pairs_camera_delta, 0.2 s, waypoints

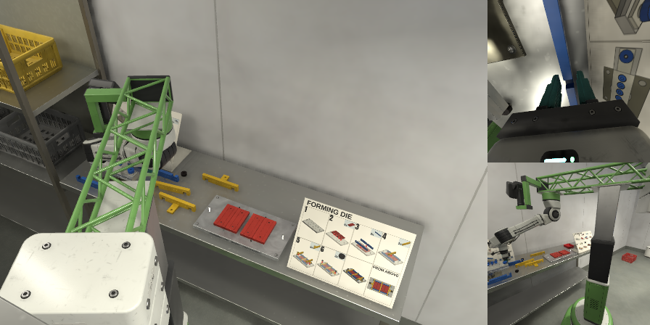R -463 26 2191, 1 76 65, 46 -59 67, 32. Base. Camera 1475, -1 -76 -65

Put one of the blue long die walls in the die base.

position x=+0 y=+0 z=+1 grip=-32
